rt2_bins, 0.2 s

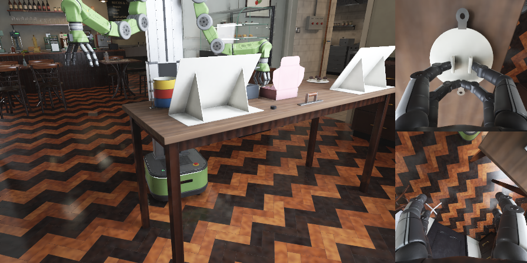R 409 -534 1053, 0 0 -100, 67 74 0, 126, tips 18 -74 147, 18 74 147, -18 74 147, -18 -74 147. L 280 574 844, 0 0 -100, -98 -21 0, 33, tips 18 25 146, 18 -24 146, -18 -5 139, -18 6 139. Base. Camera 1797 -447 1160, -88 32 -34, 34 94 -2

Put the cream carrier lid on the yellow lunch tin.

0 128 128 128 128 128 128 0 128 128 128 128 128 128 128 128 128 128 128 128 128 128 128 128 128 128 219 128 124 127 128 132 126 128 130 129 128 126 128 128 128 128
